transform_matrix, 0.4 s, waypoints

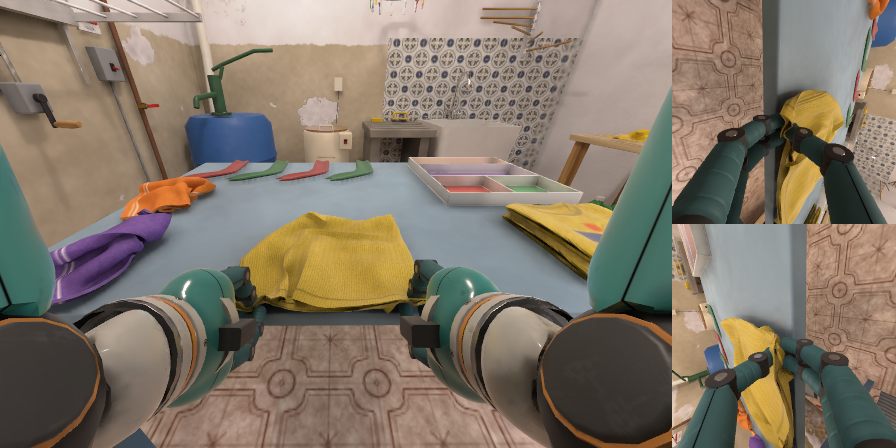R 404 -97 23, 77 -1 -63, -63 0 -77, 1, tips 0 -14 146, 12 4 147, -12 5 146. L 402 104 23, 77 0 -64, 64 0 77, 0, tips 0 8 147, 12 -6 148, -12 -6 148. Base. Head 0 29. Camera 199 0 247, 88 0 -48, 0 -100 0
right matrix: -0.006 -0.633 0.774 0.404 -1.000 0.004 -0.005 -0.097 0.001 -0.774 -0.633 0.023; gripper: 0.001; thumb: 0.000 -0.014 0.146; index: 0.012 0.004 0.147; middle: -0.012 0.005 0.146
left matrix: -0.003 0.637 0.771 0.402 1.000 0.000 0.004 0.104 0.003 0.771 -0.637 0.023; gripper: 0.000; thumb: 0.000 0.008 0.147; index: 0.012 -0.006 0.148; middle: -0.012 -0.006 0.148
base: 0.000 0.000 0.000
head: -0.001 0.499

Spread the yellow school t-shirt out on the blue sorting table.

right matrix: -0.003 -0.704 0.711 0.409 -1.000 0.001 -0.003 -0.097 0.001 -0.711 -0.704 0.054; gripper: 0.000; thumb: 0.000 -0.004 0.142; index: 0.012 -0.003 0.144; middle: -0.012 -0.001 0.145
left matrix: -0.001 0.707 0.707 0.409 1.000 -0.001 0.003 0.109 0.003 0.707 -0.707 0.052; thumb: 0.000 -0.004 0.142; index: 0.012 0.003 0.144; middle: -0.012 0.002 0.144
